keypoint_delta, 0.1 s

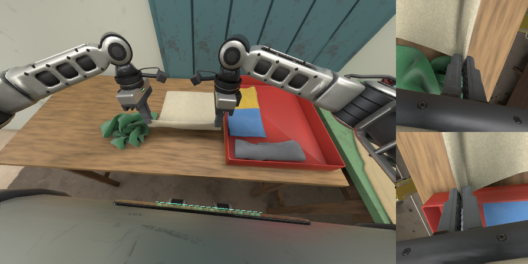R 67 359 263, -7 97 -21, 5 22 97, 5. L -170 359 278, 9 97 -23, -7 -22 -97, 4. Base. Head 5 58. Camera 1270, 0 85 53, 100 0 0

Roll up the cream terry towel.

R499536492499488470499496477 L499536491499488470500496477 B500500500
